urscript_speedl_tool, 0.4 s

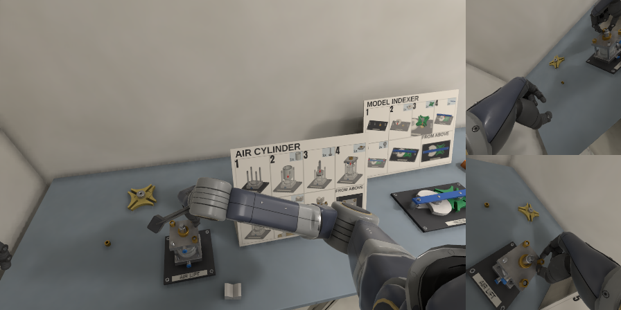R -108 545 344, 1 100 0, -51 0 86, 6, tips 14 32 123, 16 62 125, 7 44 65, -10 41 58, -22 41 52. L -428 439 161, 0 100 1, -4 1 -100, 12, tips 15 -28 124, 15 -66 125, 7 -44 74, -10 -40 66, -21 -39 60. Base. Head -18 42. Camera 672, 0 67 74, 100 0 0

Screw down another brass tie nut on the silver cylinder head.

speedl(in_tool([-0.002, 0.000, -0.003, 0.00, 0.00, -1.21]), a=5) # right
rq_move(234) # right
set_thumb([0.000, 0.000, 0.000]) # right
set_index([0.000, 0.000, 0.000]) # right
set_middle([0.000, 0.000, 0.006]) # right
set_ring([0.000, 0.000, 0.005]) # right
set_little([0.001, -0.003, 0.007]) # right
speedl(in_tool([0.000, 0.000, 0.000, 0.00, 0.00, 0.00]), a=5) # left
rq_move(226) # left
set_thumb([0.000, 0.000, 0.000]) # left
set_index([0.000, 0.000, 0.000]) # left
set_middle([0.000, 0.000, 0.000]) # left
set_ring([0.000, 0.000, 0.000]) # left
set_little([0.000, 0.000, 0.000]) # left
set_base([0.000, 0.000, 0.000])
set_head([0.00, 0.00])
